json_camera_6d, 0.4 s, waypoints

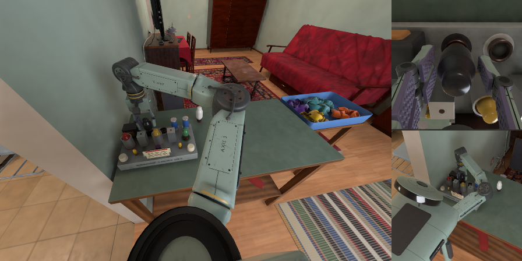R -232 -33 621, 0 70 71, 98 -13 13, 52. Base. Camera 529, 0 -70 -71
{"arm": {"position": [-0.232, -0.033, 0.621], "rotation": [-0.181, -0.700, 0.691, 0.983, -0.131, 0.126], "gripper": 0.052}, "base": [0.000, 0.000, 0.000]}

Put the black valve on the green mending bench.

{"arm": {"position": [-0.232, -0.030, 0.624], "rotation": [-0.181, -0.700, 0.690, 0.983, -0.129, 0.127], "gripper": 0.032}, "base": [0.000, 0.000, 0.000]}
